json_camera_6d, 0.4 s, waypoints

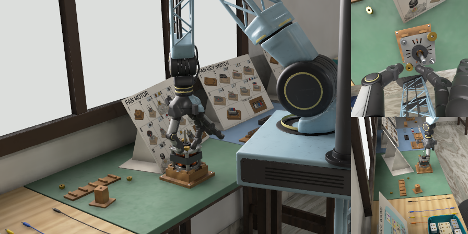R 39 94 1735, 6 96 29, 82 -21 53, 29, tips 0 -27 176, 30 123 159, 0 25 178, -30 122 159. Base. Camera 1524, -6 -96 -29
{"arm": {"position": [0.039, 0.094, 1.735], "rotation": [-0.565, -0.204, 0.800, 0.823, -0.208, 0.528], "gripper": 0.029, "thumb": [0.000, -0.027, 0.176], "index": [0.030, 0.123, 0.159], "middle": [0.000, 0.025, 0.178], "ring": [-0.030, 0.122, 0.159]}, "base": [0.000, 0.000, 0.000]}

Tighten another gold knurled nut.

{"arm": {"position": [0.038, 0.094, 1.737], "rotation": [-0.678, -0.172, 0.714, 0.732, -0.235, 0.639], "gripper": 0.029, "thumb": [0.000, -0.029, 0.176], "index": [0.030, 0.125, 0.157], "middle": [0.000, 0.025, 0.178], "ring": [-0.030, 0.125, 0.157]}, "base": [0.000, 0.000, 0.000]}
